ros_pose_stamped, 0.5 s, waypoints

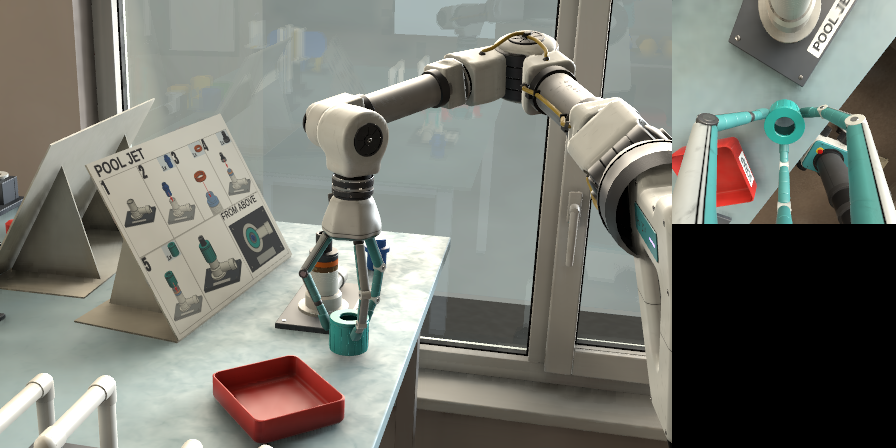R 449 -315 47, 0 0 -100, -99 11 0, 49, tips 0 -31 198, 28 16 199, -26 15 198. Base. Camera 334 989 638, 10 -94 -31, -99 -11 2
pose: {position: {x: 0.4492, y: -0.3147, z: 0.0471}, orientation: {x: -0.667, y: 0.745, z: 0.001, w: 0.002}}
gripper: {position: 0.0494}
thumb: {thumb_x: 0.0000, thumb_y: -0.0313, thumb_z: 0.1983}
index: {index_x: 0.0280, index_y: 0.0162, index_z: 0.1987}
middle: {middle_x: -0.0256, middle_y: 0.0149, middle_z: 0.1979}
base: {forward: 0.0000, left: 0.0000, turn_left: 0.000}

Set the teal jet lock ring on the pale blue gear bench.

pose: {position: {x: 0.4492, y: -0.3147, z: 0.0411}, orientation: {x: -0.667, y: 0.745, z: 0.001, w: 0.002}}
gripper: {position: 0.0346}
thumb: {thumb_x: 0.0010, thumb_y: 0.0036, thumb_z: 0.1878}
index: {index_x: -0.0203, index_y: -0.0126, index_z: 0.1746}
middle: {middle_x: 0.0198, middle_y: -0.0095, middle_z: 0.1760}
base: {forward: -0.0001, left: -0.0002, turn_left: 0.000}
